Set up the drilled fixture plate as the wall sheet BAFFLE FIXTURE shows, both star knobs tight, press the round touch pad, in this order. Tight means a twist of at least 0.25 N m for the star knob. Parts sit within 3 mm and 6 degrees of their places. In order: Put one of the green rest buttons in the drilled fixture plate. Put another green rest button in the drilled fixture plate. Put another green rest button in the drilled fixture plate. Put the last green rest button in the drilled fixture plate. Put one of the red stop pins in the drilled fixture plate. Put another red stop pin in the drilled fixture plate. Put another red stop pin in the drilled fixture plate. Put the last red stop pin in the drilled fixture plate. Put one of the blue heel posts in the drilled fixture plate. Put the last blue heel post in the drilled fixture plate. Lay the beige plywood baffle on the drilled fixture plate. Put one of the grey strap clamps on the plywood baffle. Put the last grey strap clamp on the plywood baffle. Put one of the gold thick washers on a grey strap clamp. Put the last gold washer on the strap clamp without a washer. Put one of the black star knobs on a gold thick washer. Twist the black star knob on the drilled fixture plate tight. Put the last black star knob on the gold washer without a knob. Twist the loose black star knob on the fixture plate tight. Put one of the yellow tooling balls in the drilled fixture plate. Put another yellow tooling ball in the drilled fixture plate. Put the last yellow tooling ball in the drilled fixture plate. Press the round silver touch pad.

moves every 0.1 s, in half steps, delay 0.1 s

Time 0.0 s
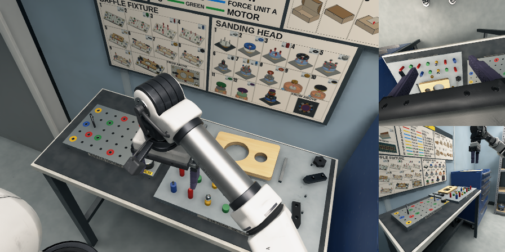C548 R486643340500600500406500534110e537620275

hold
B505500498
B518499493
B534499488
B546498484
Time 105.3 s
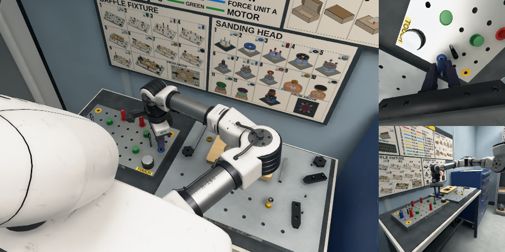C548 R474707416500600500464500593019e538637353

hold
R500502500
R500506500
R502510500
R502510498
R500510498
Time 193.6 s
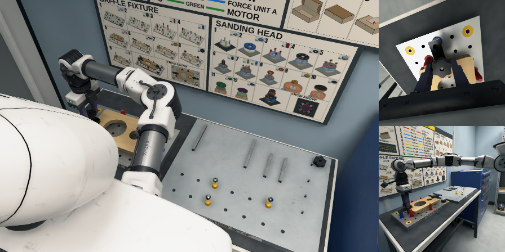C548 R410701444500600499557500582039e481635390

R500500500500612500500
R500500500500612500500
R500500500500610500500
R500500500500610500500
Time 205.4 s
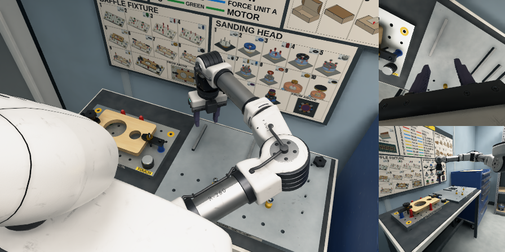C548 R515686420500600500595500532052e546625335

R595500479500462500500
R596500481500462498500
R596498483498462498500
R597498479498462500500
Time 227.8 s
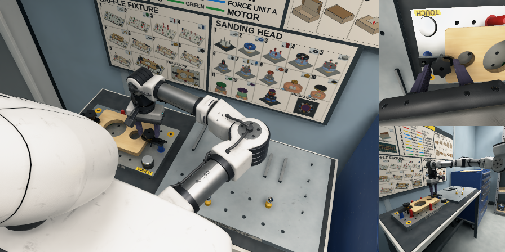C548 R464700420500600500401500512048e533638361

R500500500500396500500
R500500500500434500500
R500500500500474500500
hold
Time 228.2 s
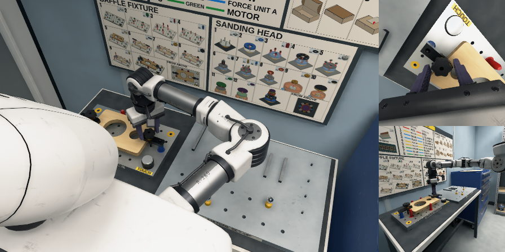C548 R464700420500600501415500447048e533640361

R500500500500500500477
hold
hold
hold
hold
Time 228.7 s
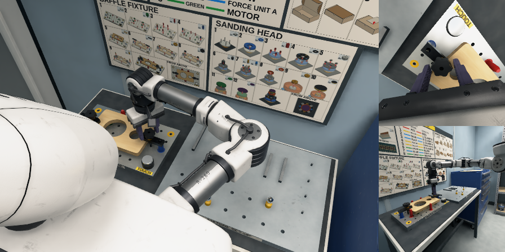C548 R464700420500600501417500445048e533640361

hold
R498502500
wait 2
R498500500500546500500
R498500500500590500500e500500500
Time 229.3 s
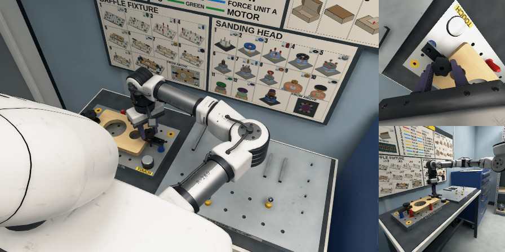C548 R464700420500600501415500447037e533640361

R498502500500610500500
R498502500500612500500
R498502500500612500500
R498502498500612500500
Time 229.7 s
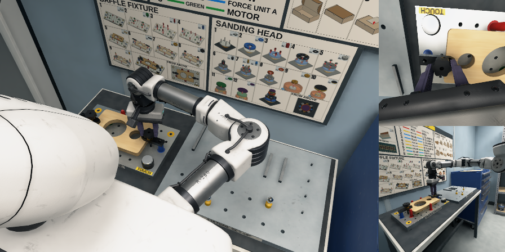C548 R465700420501600500401500513037e533639361

R498502498500612500500
R498502500500612500500
R496502500500614500500
R496502500500614500500
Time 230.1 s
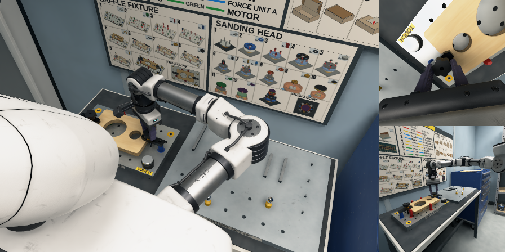C548 R465700420501600500449500586037e532636361

R498502500500612500500e500496500
R498500500502612500500
R498500500502612500500
R496500500502612500500
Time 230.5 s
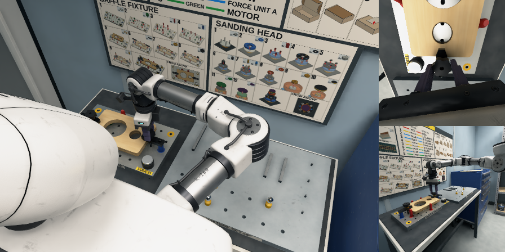C548 R465700420500600500527500596037e532635360

R496500502502612500500
R496500502502614500500
R496500502502614500500
R496500502502612500500
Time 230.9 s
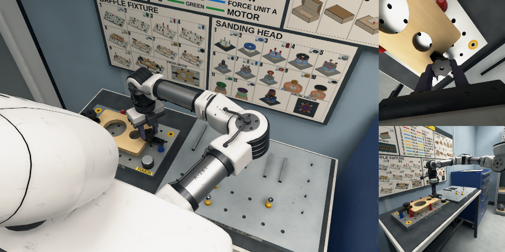C548 R465700420500600499583500556037e532632360

R498500502502612500500
R498500502502612500500
R498500502502612500500
R498500502500612500500
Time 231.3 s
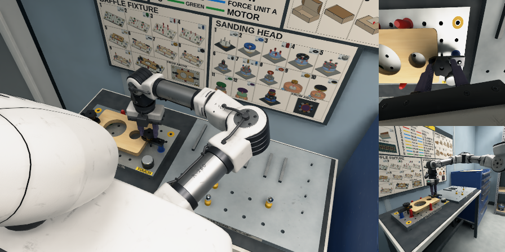C548 R465700420500600500595500469037e531628360

R498502502500614500500
R498502502500614498500
R500502502500612498500
R500502502500612500500e492482500
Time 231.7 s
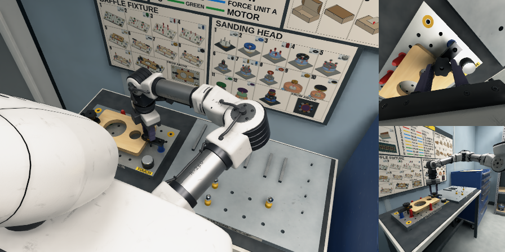C548 R465700420500600500543500410037e530623360

R500502502500612500500
R500500500500606500515
R498500500500568500511
R498500500500526500500
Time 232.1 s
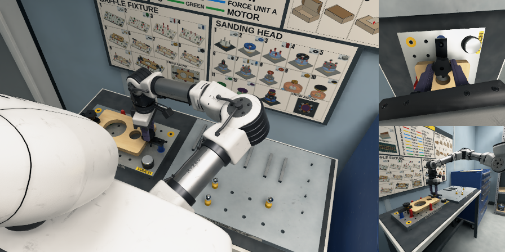C548 R465700420500600500470500405037e528619360

hold
hold
hold
R502500500500494500500
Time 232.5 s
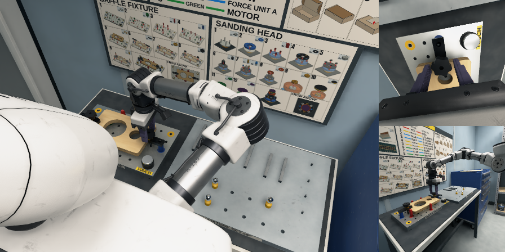C548 R464700420500600500465500406048e528618360

R500500500500456500500
R500500500500414500500
R500502500500392500500
R500500502500390500500
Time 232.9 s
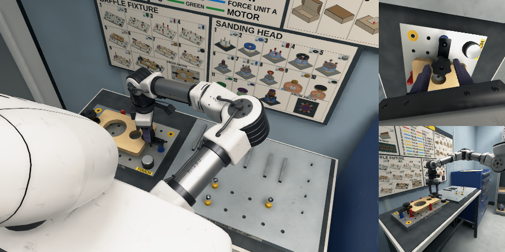C548 R464700420500600500505500400048e528620360

R500500500500390498500
R500498500500388500500
R500500500500388500500
R502500500500388500500
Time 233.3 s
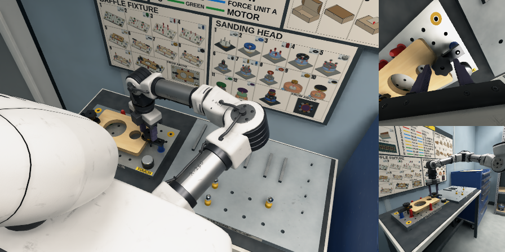C548 R464700420500600500576500435048e530624360

R500500500500388500500e508524500
R500500500500390500500
R500500500500390500500
R500500500500388500500
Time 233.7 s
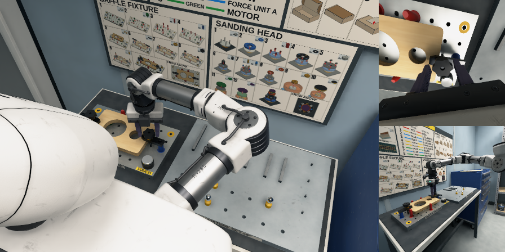C548 R465700420500600500600500509048e531629360

R500500500500388500500
R500502500500388500500
R500502500500388500500
R500500500500390500500
